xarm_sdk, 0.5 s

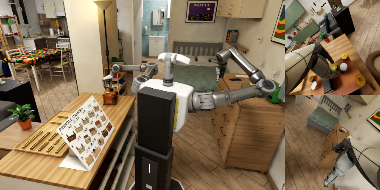R 546 -238 327, 0 0 -100, 100 0 0, 104, tips 9 -10 133, 25 112 135, 7 113 135, -11 113 131. L 325 733 127, 0 0 -100, 49 -87 0, 15, tips 15 -28 134, 16 -73 135, 7 -46 78, -11 -43 71. Base. Camera -930 -368 808, 79 44 -42, 49 -87 0
right.set_servo_cartesian([546.3, -237.8, 326.9, -179.9, 0.0, 90.0])
right.set_gripper_position(850)
right.move_thumb(8.8, -10.0, 133.1)
right.move_index(24.9, 112.2, 134.9)
right.move_middle(6.5, 112.7, 135.3)
right.move_ring(-11.4, 113.1, 131.3)
left.set_servo_cartesian([324.8, 732.8, 127.0, -180.0, 0.3, 29.3])
left.set_gripper_position(123)
left.move_thumb(14.9, -28.2, 133.9)
left.move_index(16.3, -72.9, 135.4)
left.move_middle(6.9, -46.1, 78.2)
left.move_ring(-10.5, -43.4, 70.7)
base.move(0.0, 0.0, 0.0)

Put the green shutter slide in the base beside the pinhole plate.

right.set_servo_cartesian([546.1, -238.4, 326.8, -179.9, 0.0, 90.0])
left.set_servo_cartesian([263.6, 728.8, 191.1, -181.3, 0.3, 28.3])
left.set_gripper_position(124)
left.move_thumb(14.9, -28.1, 133.9)
left.move_index(16.1, -72.3, 135.3)
left.move_middle(7.0, -47.3, 79.8)
left.move_ring(-10.6, -43.4, 70.8)
base.move(0.1, 0.0, 0.0)
